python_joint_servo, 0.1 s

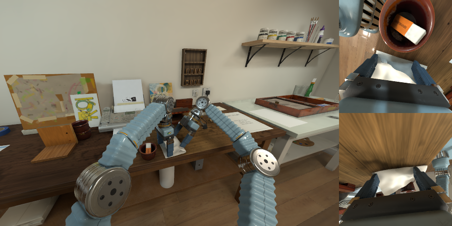R joints 46 49 96 69 -37 101 -59, 525 -217 24, -4 60 -80, -100 -8 -1, 94. L joints -42 53 8 36 -20 106 -33, 492 -133 15, -2 0 -100, 98 21 -2, 94. Torso joints 250. Camera 62 -29 390, 88 -26 -40, -29 -96 0
right.servo_j([0.797, 0.862, 1.676, 1.199, -0.639, 1.758, -1.028])
right.gripper.move(0.094)
left.servo_j([-0.739, 0.933, 0.146, 0.633, -0.344, 1.843, -0.568])
left.gripper.move(0.094)
torso.move(0.250)

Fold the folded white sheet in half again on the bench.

right.servo_j([0.774, 0.849, 1.670, 1.156, -0.635, 1.791, -1.035])
left.servo_j([-0.736, 0.915, 0.149, 0.641, -0.336, 1.833, -0.555])
